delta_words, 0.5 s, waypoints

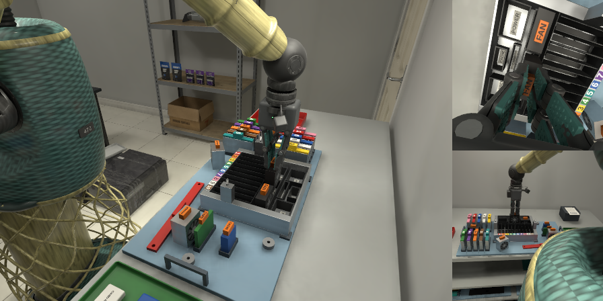R 114 360 571, -1 100 0, -90 0 43, 12. Base. Camera 1372, 0 51 86, 100 1 0

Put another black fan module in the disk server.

R down 12 near 1 tipaway 1 close 12 B500500500
